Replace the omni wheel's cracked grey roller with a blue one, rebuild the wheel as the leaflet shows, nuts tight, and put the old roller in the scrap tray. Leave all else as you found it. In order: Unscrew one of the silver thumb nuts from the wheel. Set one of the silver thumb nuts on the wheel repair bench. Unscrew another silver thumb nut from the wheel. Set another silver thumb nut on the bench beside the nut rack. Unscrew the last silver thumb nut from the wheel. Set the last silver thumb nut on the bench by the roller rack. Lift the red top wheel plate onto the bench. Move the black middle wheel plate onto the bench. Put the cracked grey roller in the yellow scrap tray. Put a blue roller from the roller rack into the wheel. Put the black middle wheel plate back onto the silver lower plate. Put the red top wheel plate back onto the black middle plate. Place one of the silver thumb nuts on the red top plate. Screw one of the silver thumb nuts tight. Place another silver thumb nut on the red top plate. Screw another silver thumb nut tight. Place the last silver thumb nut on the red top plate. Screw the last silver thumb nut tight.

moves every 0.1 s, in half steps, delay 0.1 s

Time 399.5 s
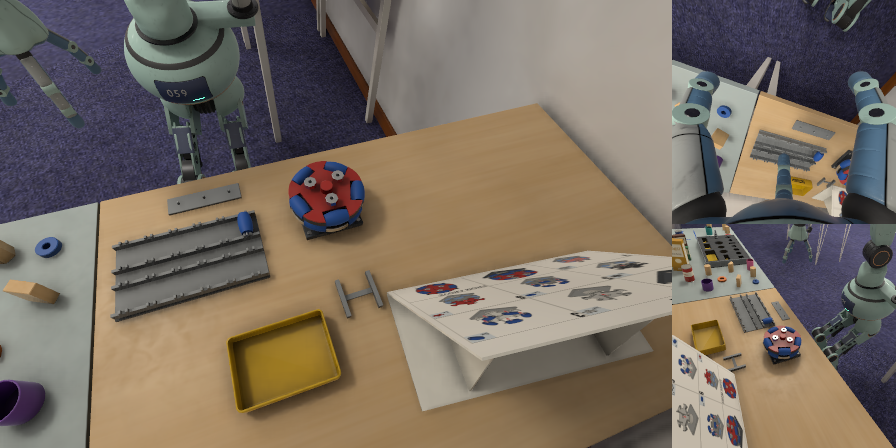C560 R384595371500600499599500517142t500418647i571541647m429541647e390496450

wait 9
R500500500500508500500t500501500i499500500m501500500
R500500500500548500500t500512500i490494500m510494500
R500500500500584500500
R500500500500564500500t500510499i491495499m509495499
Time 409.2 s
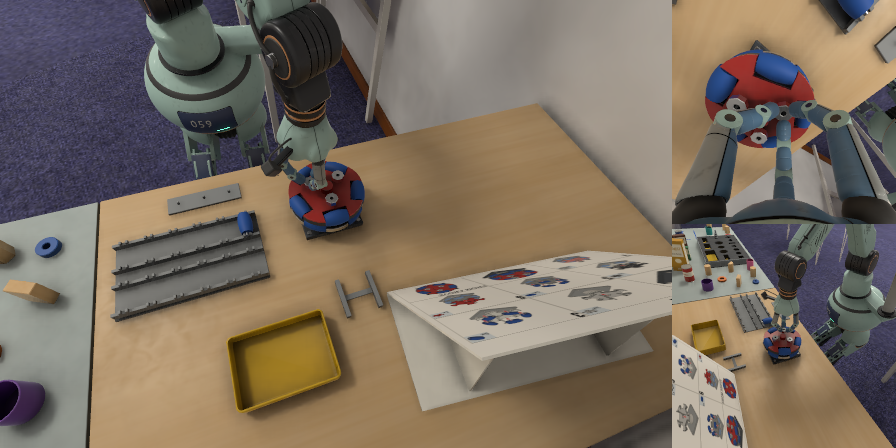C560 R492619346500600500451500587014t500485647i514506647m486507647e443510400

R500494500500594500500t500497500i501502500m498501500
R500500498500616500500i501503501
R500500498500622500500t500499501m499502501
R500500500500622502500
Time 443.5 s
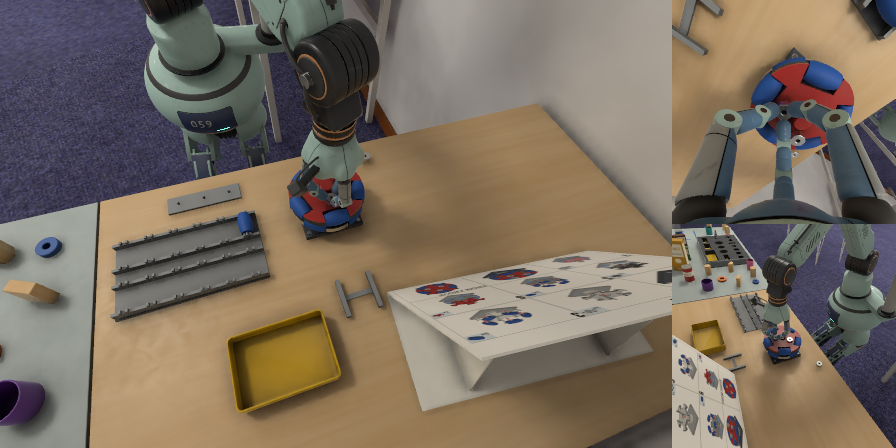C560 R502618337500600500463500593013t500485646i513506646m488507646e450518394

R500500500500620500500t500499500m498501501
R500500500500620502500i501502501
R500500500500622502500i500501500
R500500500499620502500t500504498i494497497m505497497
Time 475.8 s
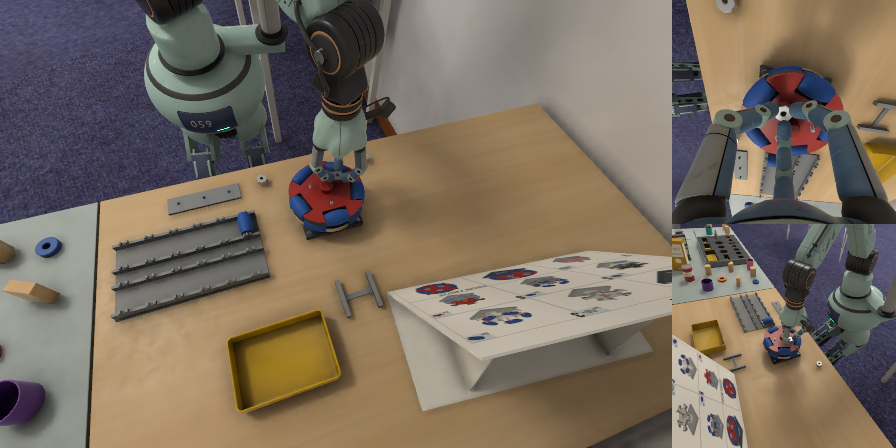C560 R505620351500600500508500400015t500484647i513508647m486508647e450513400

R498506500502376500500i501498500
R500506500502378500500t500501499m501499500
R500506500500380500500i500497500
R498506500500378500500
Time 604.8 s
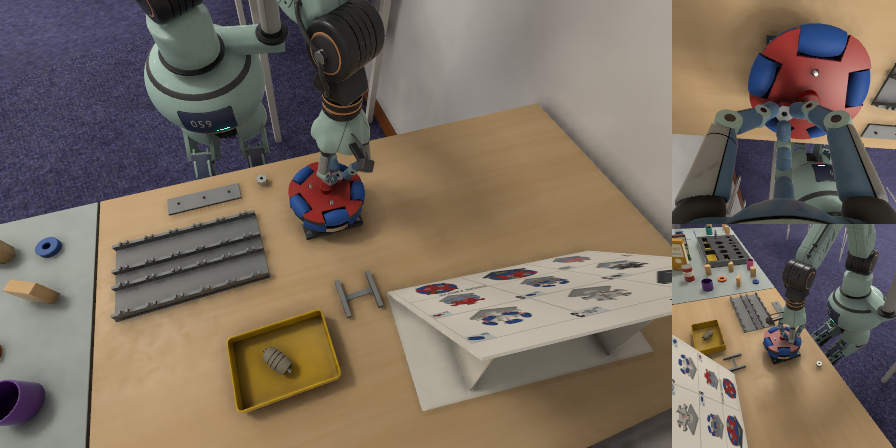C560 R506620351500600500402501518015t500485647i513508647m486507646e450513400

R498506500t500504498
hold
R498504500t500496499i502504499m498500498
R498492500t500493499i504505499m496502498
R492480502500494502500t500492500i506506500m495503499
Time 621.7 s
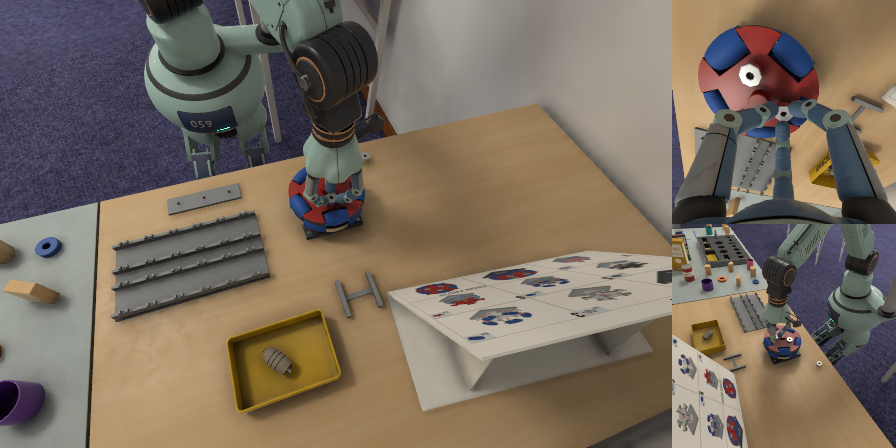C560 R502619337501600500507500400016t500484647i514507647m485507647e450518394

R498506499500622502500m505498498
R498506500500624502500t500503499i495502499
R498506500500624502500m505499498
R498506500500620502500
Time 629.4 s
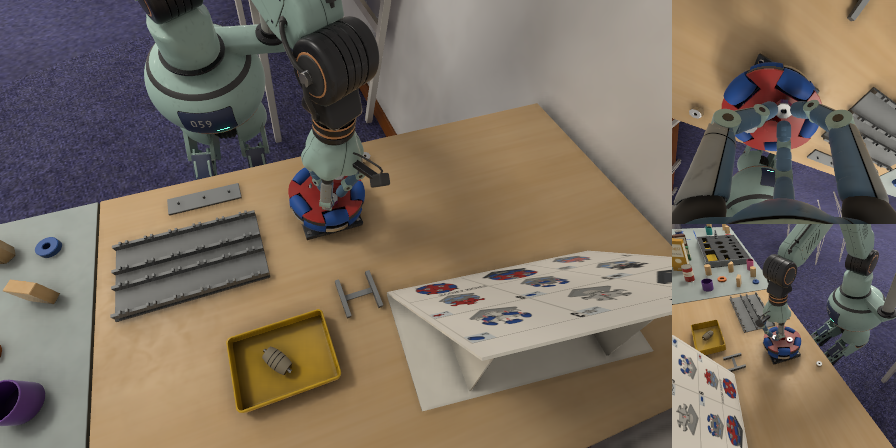C560 R502618337500600500409500458017t500483647i514509647m486508646e450517394

R500500500500380498500t500501500i499499500m501500500
R500500500500378500500t500506497i493496497m506496497
R500500500502380500500t500510495i488493493m511493493
R500500500502380500500t500499501i502501501m498501501
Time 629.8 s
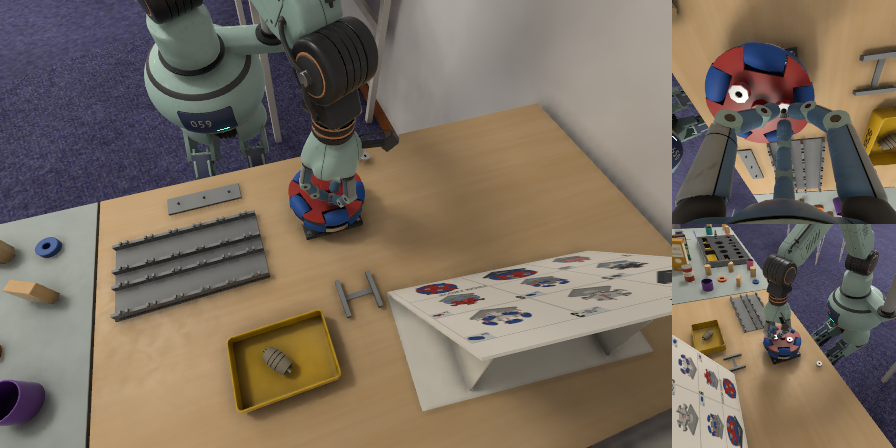C560 R502618337500600500478500403011t500486646i511506645m489507645e449517394

R500500500500378500500
R500500500500380498500m494504504
R500500500501380498500
R500500500500380500500
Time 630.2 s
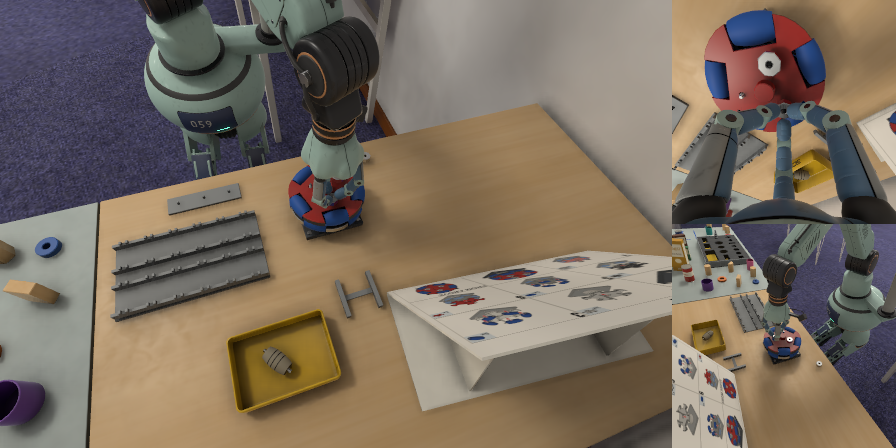C560 R502618337500600500562500422012t500486647i512507646m488507646e449517394

R500500500500382500500
R500500500500382500500
R500500500500378500500
R500500500500378500500
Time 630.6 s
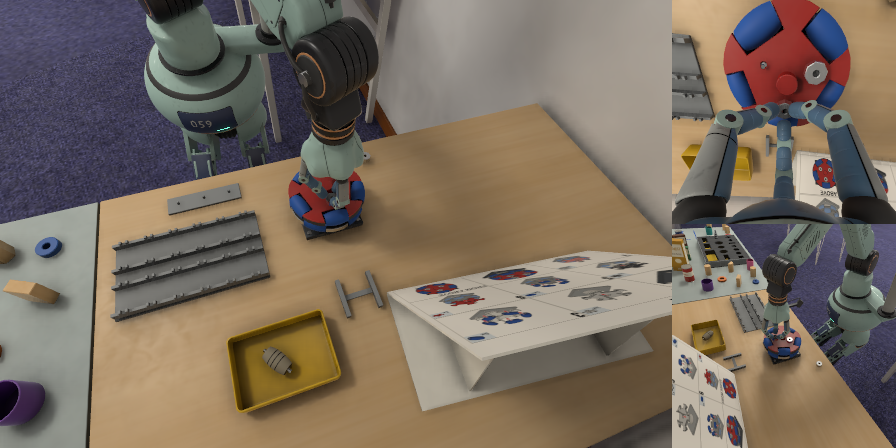C560 R502618337500600500600500499014t500485647i513507646m487508647e449517394

R500500500502380500500
R500500500502380500500
R500500500500380498500
R500500500500380498500
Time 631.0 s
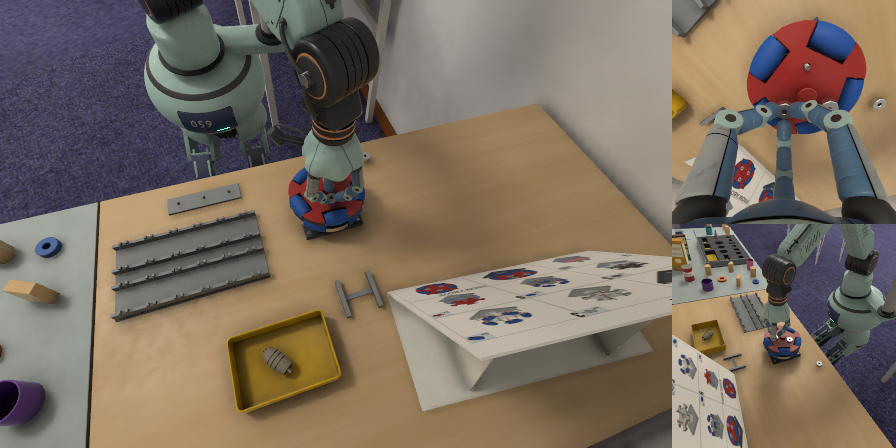C560 R502618337500600500562500578014t500485647i513507646m487508647e450518394

R500500500500382500500
R500500500500378500500
R500500500500388498500
R500500500500432498500
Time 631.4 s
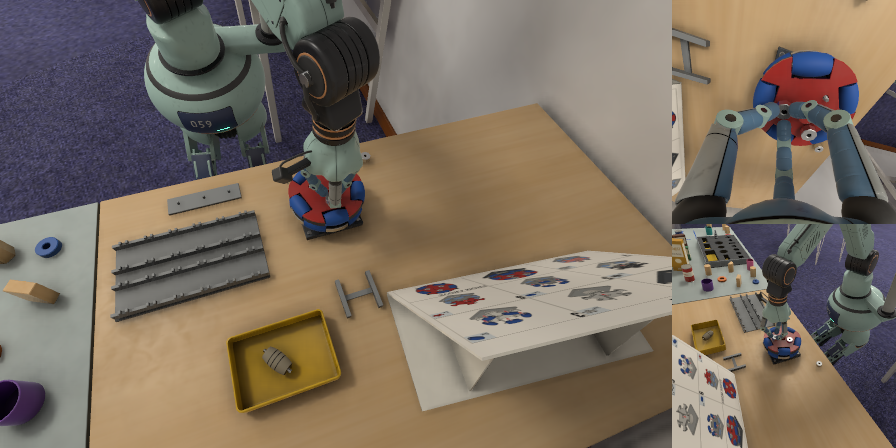C560 R502618337500600500477500597014t500485647i513507646m487508647e450518394

R500500500500476500500
hold
hold
R500508500500500500500
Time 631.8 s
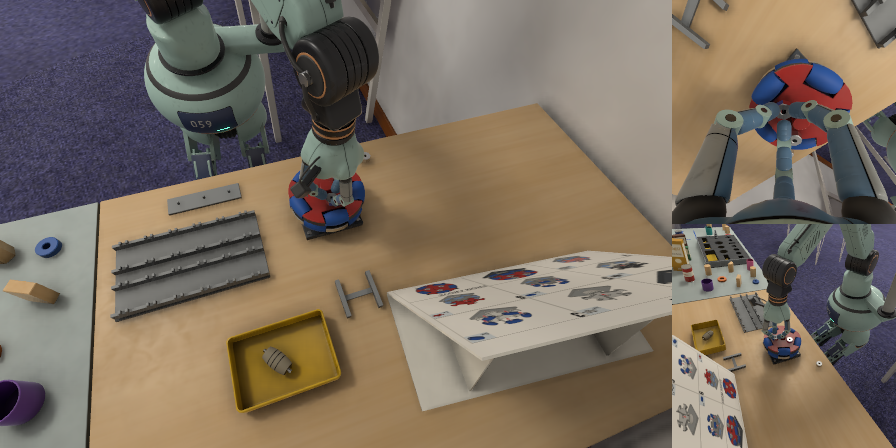C560 R502618337500600500449500586014t500485647i513507646m487508647e450517394

R500514500500508500500
R500512500500550500500
R498510500500596500500
R498508500500616502500
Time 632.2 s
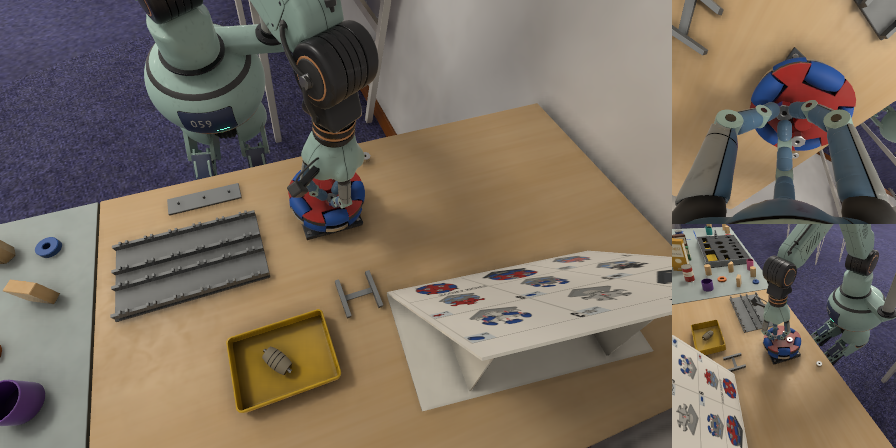C560 R502619337500600500463500593014t500485647i513507646m488508646e450518394

R500508500500622502500m498499501
R500508500500622502500
R498508500500622502500t500499500
R498508500500622502500i499501501m499499501
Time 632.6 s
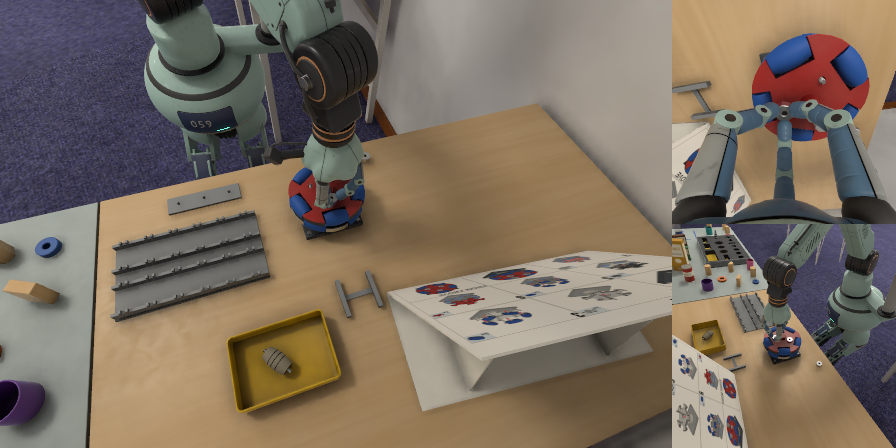C560 R502619337500600500556500583014t500485647i514507646m487508646e450518394

R500506500500622502500
R500506500500622500500
R500506500500622500500
R500506500500624502500t500501500i498501500m500498500
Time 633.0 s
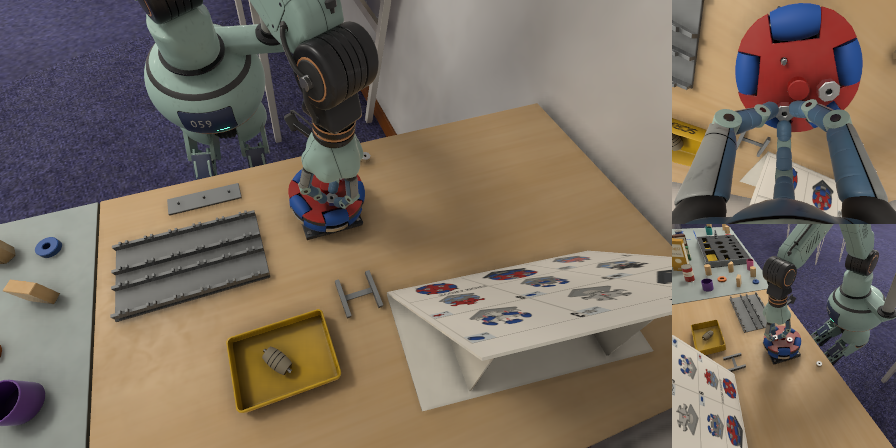C560 R502619337500600500598500519016t500484647i514507647m486508647e450518394

R500506498500622502500
R500506498500620500500m501498500
R500506498500622500500
R500506498500624502500i497502499
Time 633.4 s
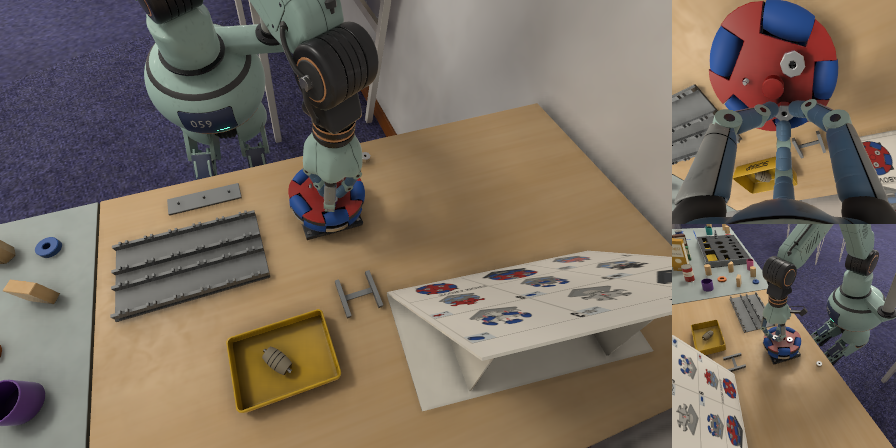C560 R502619337500600500568500426016t500484647i514507647m486508647e450518394

R500506498500622502500t500502499m501498499
R500506500500622502500i497503499m502498499
R498506500500622500500m502499499
R498506500498620500500m502499499
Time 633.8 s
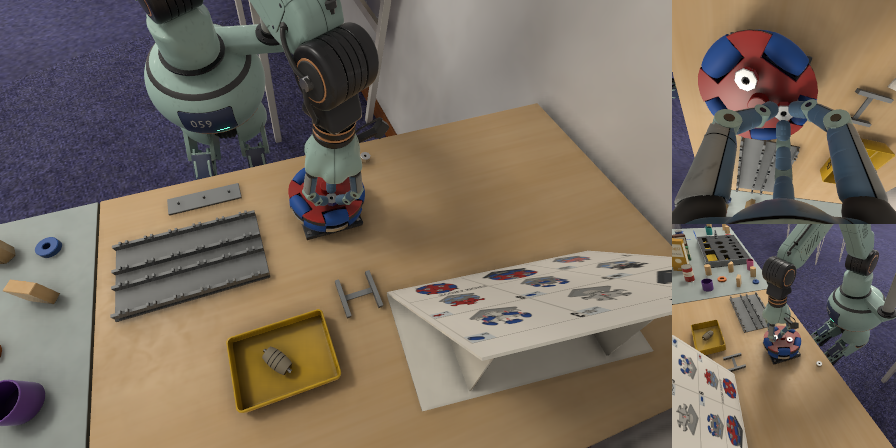C560 R502619337500600500495500400016t500484647i514507646m486507647e450518394

R500506498499622502500i497502500
R500506498500622502500
R498506499500622500500
R498506500500624500500t500503500i497502500m503498499
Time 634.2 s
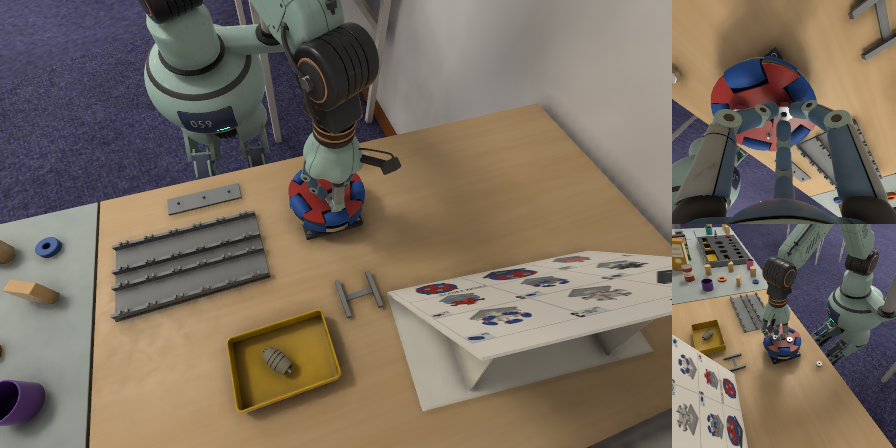C560 R502620337500600500413500450016t500484647i513508647m486508647e450518394

R498506500500622502500t500503499m503499498
R500506500500620502500
R500506500500614502500m504499498
R498498500500572502500m504498498
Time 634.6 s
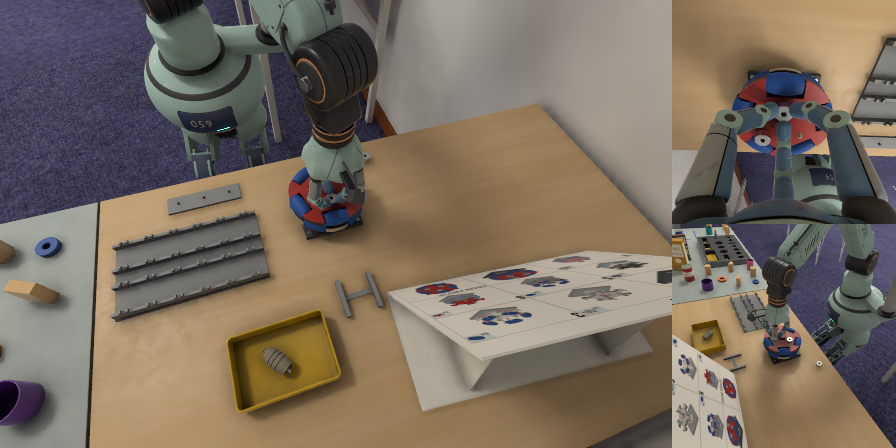C560 R502620337500600500404500527015t500485647i513508647m486508647e450518394

R498490500500518500500t500500499i499502500m502499499
R500492502500456500500t500499500
R500496500500406500500t500497501i503499500m499501501
R500500500500384500500m498501501
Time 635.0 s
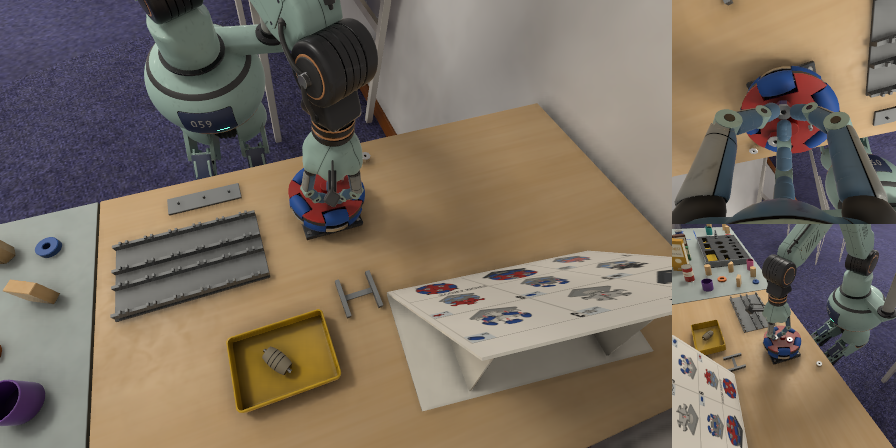C560 R502618337500600500406500534014t500485646i512510647m488507646e450518394

R500500500500380500500
R500500500501380498500m498501500
R500500500501380498500t500501499i499499499m501499499
R500500500500380500500t500505498i494496497m506497497
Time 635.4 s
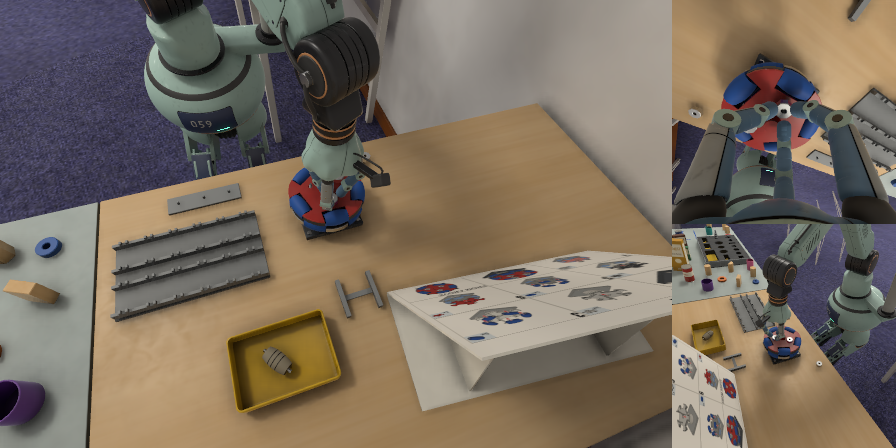C560 R502618337500600500410500457017t500483647i514509647m486508646e450518394

R500500500500380500500t500501500i500499500m499500500
R500500500502380500500t500505498i494496497m505497497
R500500498501382498500t500510495i488493493m511493493
R500500500500378498500t500512493i484491490m515491491
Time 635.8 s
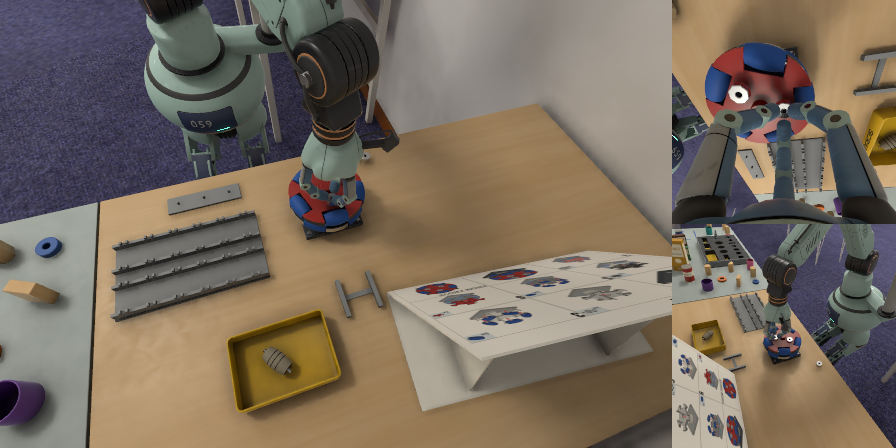C560 R502618337500600500477500403011t500486646i511506645m488507645e450518394

R500500500500378500500t500495503i506503504m495503504
R500500500500378500500
R500500500502380500500
R500500500502380500500i503502501
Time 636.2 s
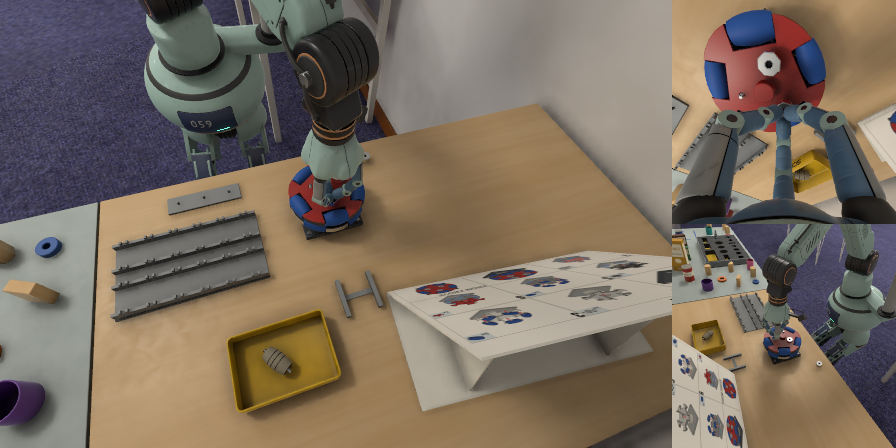C560 R502618337500600500562500422007t500488646i510505645m490505645e450517394

R500500500500378498500i501501500
R500500500500378498500
R500500500500378500500
R500500500500378500500
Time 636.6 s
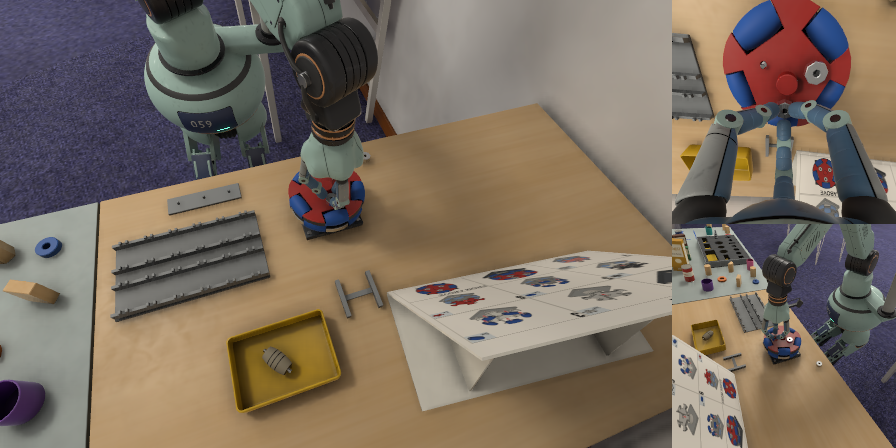C560 R502618337500600500600500499014t500485647i513507647m487507647e449517394

R500500500500380500500
R500500500500380500500
R500500500500380500500
R500500500502380500500
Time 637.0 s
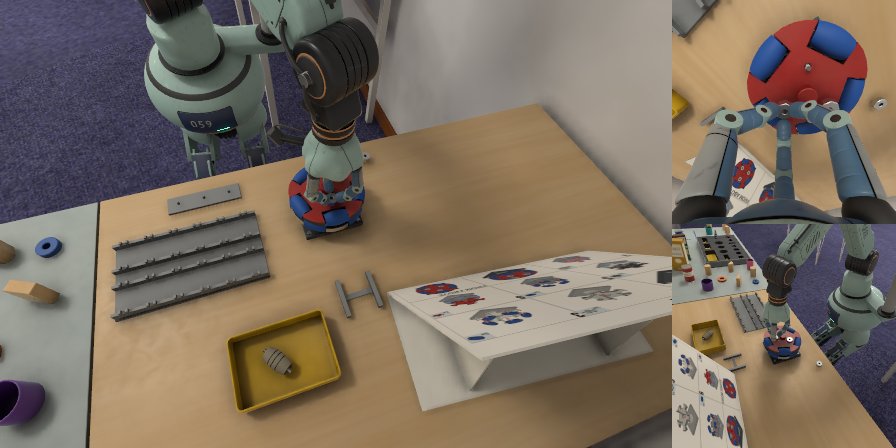C560 R502618337500600500562500578014t500485647i513507647m487507647e450518394

R500500500501380498500
R500500500500378498500
R500500500500386498500
R500500502500430500500
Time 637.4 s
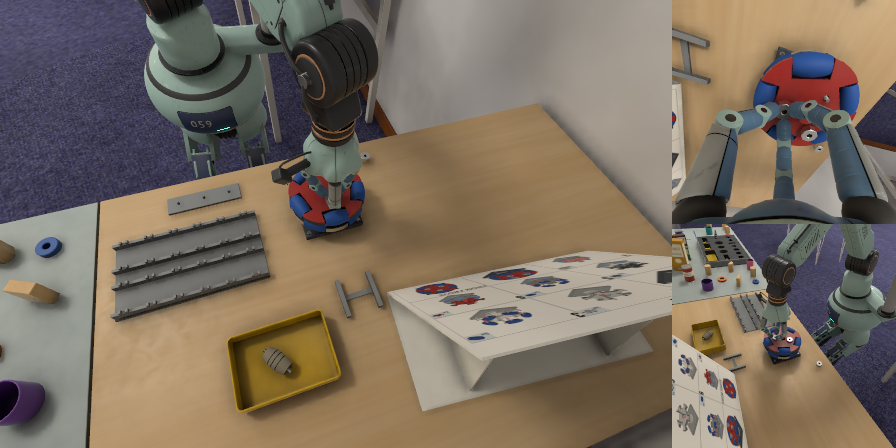C560 R502618337500600500477500597014t500485647i513507647m487507647e449517394

R500500500500474500500
hold
hold
R500508500
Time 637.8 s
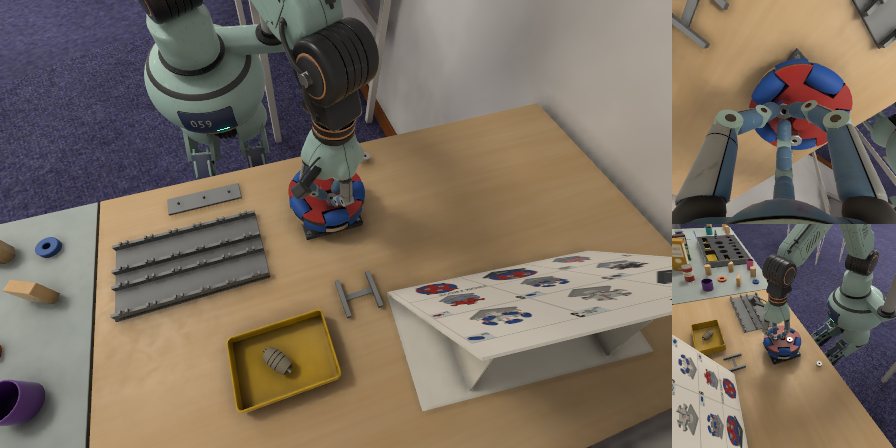C560 R502618337500600500448500586014t500485647i513507647m487507647e450517394

R500516500500508500500
R500512500500548500500
R498510499500592502500
R500510498500614502500
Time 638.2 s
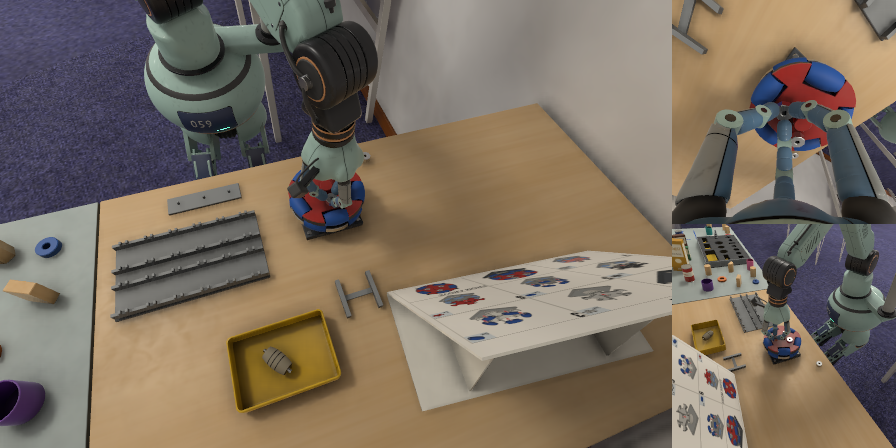C560 R502619337500600500461500592013t500485647i513507647m488508646e450518394

R500508498500618502500
R498508500500620502500m498499501
R498508500500618502500m497498502
R500508500500620502500
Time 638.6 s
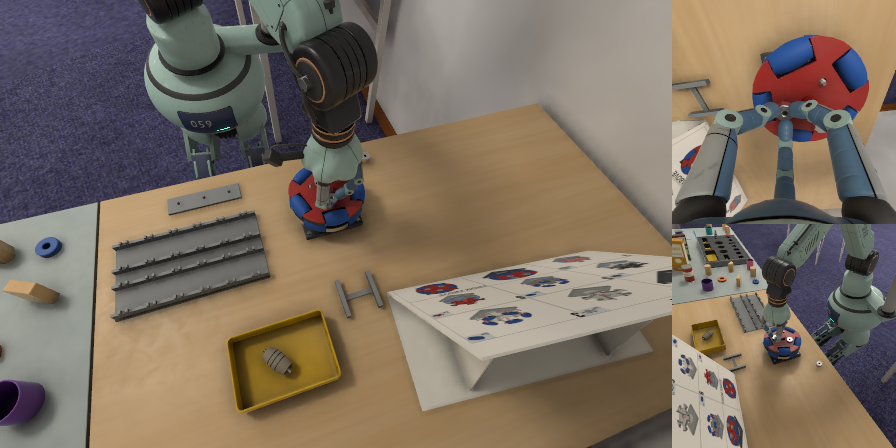C560 R502619337500600500544500590014t500485647i513507647m489509646e450518394

R500508500500618502500
R500508500500620502500i499501500m496498502
R500506500500620502500m498498500
R500506500500620502500
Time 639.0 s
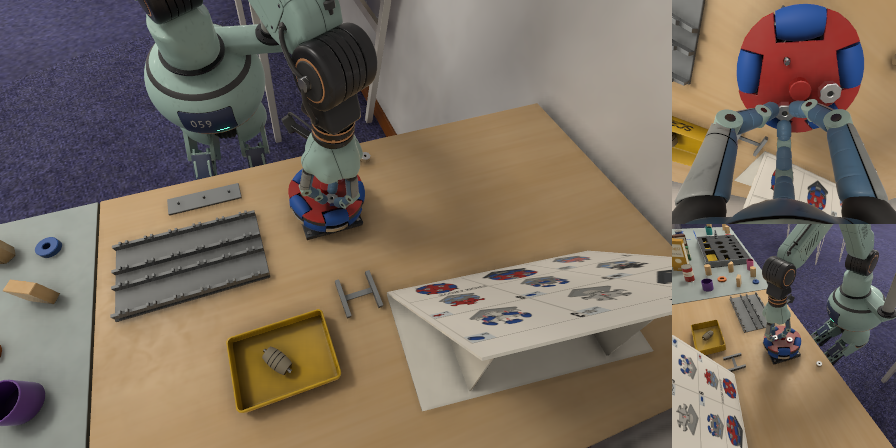C560 R502619337500600500597500524015t500485647i514507647m486508648e450518394

R500506500500620502500t500500499
R500506498500618500500i498502500m501499499
R500506498498620500500m502499499
R500506498500620502500i497502500m502499499
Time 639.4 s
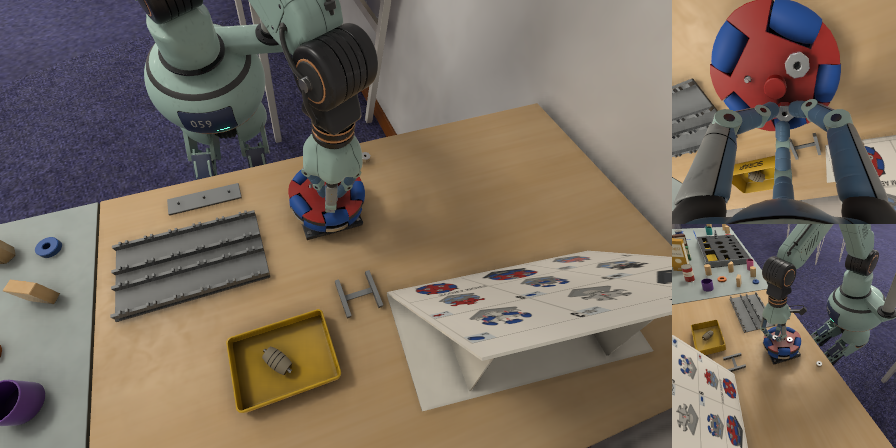C560 R502620337500600500580500440016t500485646i514507647m484507647e450518394

R500506498500620502500i497501500m504499499
R500506498500620502500t500504498i492497497m509496496
R500506500499620502500t500505498
R500506500498620500500
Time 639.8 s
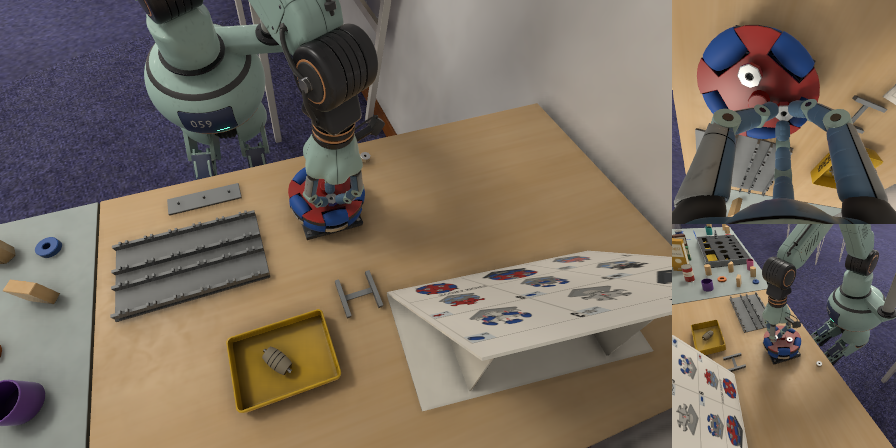C560 R502620337500600500506500400015t500484646i514506646m486507647e450518394

R500506500500618500500
R500506498500620502500
R500506500500620502500
R500508502500620502500m506495497
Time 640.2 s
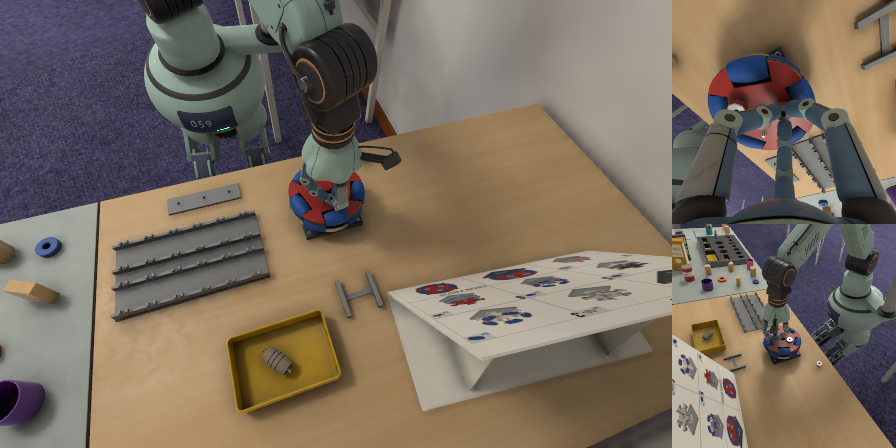C560 R502619337500600500427500432010t500488645i513503645m489508646e450518394

R500508500500612500500t500502499i492500497m507494496
R500508500500570500500t500503499i491500496m507493495
R500508500500526502500
hold
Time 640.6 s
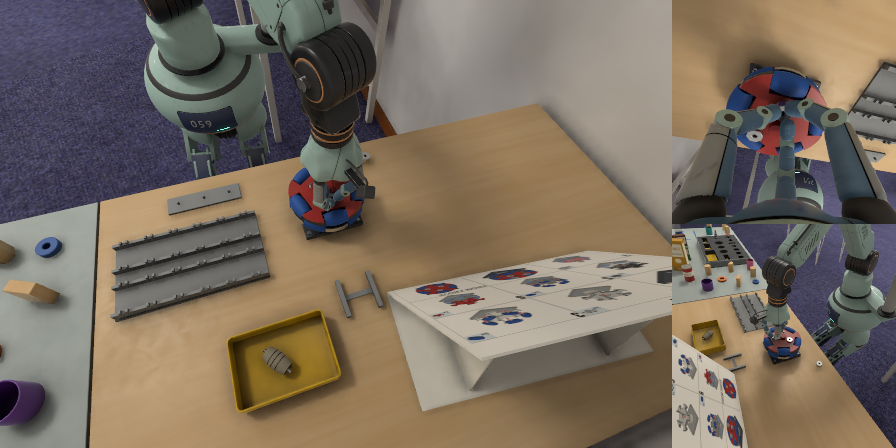C560 R502619337500600500400500499010t500488644i513502645m491511646e450518394

R500508500500502500500i490500496
R500508500t500503499m506491496
hold
R502508500500508502500
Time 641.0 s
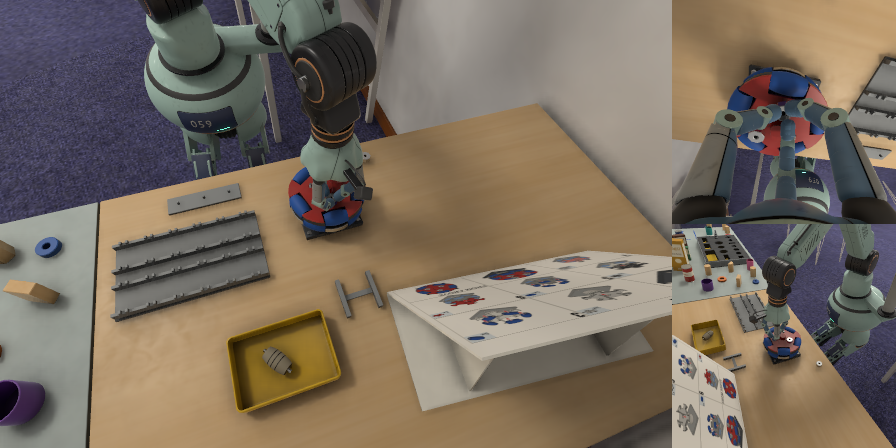C560 R502619337501600500400501500010t500488644i513502645m491511645e450518394

R500508500500544502500
R500508500500576500500
R500508500500560500500
Ri490502496m504490496
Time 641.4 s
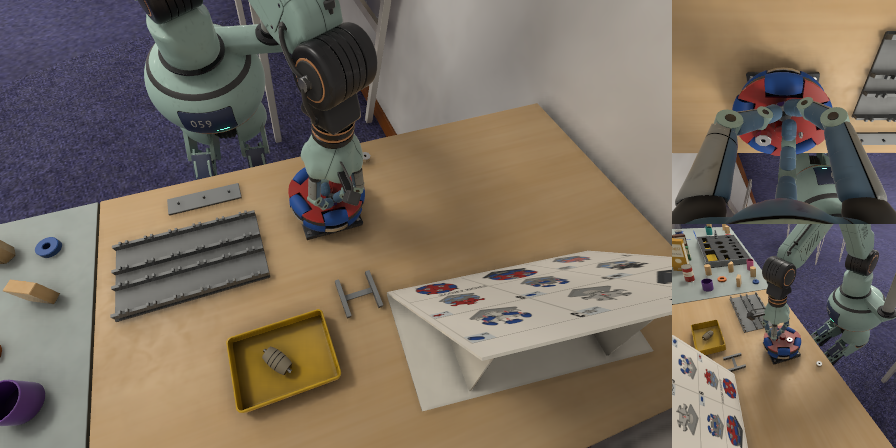C560 R502619337500600500404500528011t500489644i514500645m492512645e450518394

Rt500501500i491503497m503490497
hold
R500506500i492502498m503491497
R500494500t500498500i495504498m500493498
R503482503500496502500t500492502i501508500m493497500
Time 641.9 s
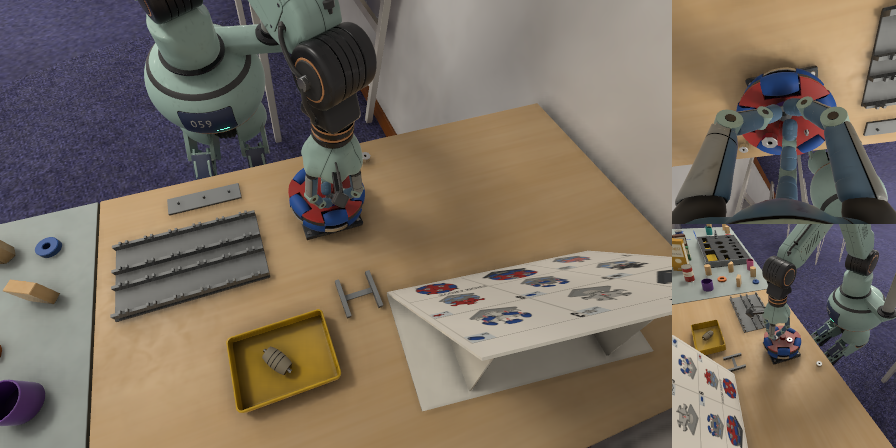C560 R502619337500600500408500538011t500488644i513501645m492512646e449518394

R514472523500462500500t500489502i506510501m489500501
R524472548500426500500i509508503m489503502
R528480561500408500500i506505502
R530490563502400500500
